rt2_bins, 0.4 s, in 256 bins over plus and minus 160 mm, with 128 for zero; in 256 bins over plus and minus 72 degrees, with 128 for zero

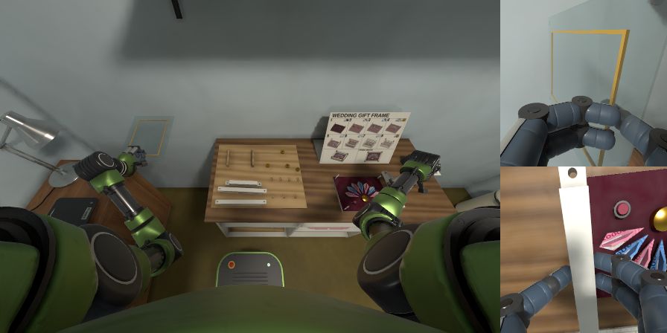R 471 -725 896, -1 3 -100, 1 100 3, 17, tips 0 -18 145, 12 16 146, -12 16 146. L 578 484 1061, 93 1 -38, -38 0 -93, 0, tips 0 24 145, 12 19 116, -12 19 116. Base. Head 0 57. Camera 119 -1 1654, 53 0 -85, 0 -100 0

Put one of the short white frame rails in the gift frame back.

0 128 129 108 128 126 128 251 128 128 128 128 128 128 128 128 128 128 128 128 128 128 128 254 128 128 128 128 128 128 128 128 128 128 128 128 128 128
